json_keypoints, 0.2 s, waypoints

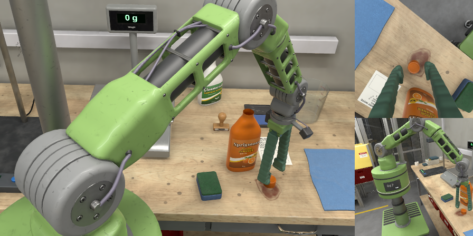R 528 479 62, 3 3 -100, -71 -70 -4, 60. Camera 237 -409 950, -1 79 -61, 100 2 1
{"arm": {"points": [525.3, 475.7, 181.7, 556.6, 507.2, 63.3, 500.2, 451.1, 60.2]}}

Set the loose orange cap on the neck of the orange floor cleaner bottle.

{"arm": {"points": [532.1, 482.8, 156.8, 560.6, 510.9, 36.8, 504.1, 454.7, 36.7]}}
